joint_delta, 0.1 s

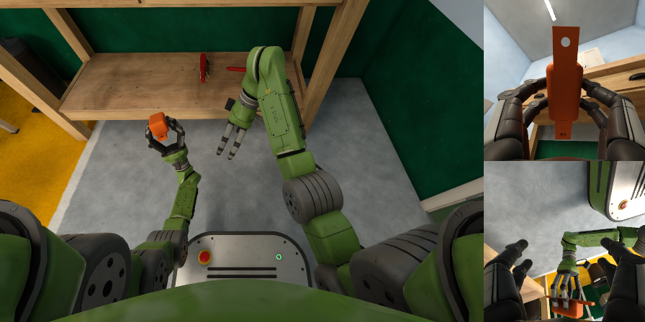R joints -18 -2 86 35 134 163 -29, 469 38 486, -15 37 -91, -96 18 23, 113, tips 19 -64 147, 18 64 147, -18 65 147, -18 -64 147. L joints 2 2 9 58 -23 109 35, 513 266 505, 36 22 91, 42 -91 5, 43, tips 19 29 146, 18 -30 146, -18 -30 146, -18 29 146. Torso joints 164. Base. Head 0 60. Camera 99 0 994, 50 0 -87, 0 -100 0

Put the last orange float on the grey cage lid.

R512523477510574502448501t500500500i500501500m500500500r500500500 L519522464487289584490485t500475492i500535486m500535487r500466486 B500500500
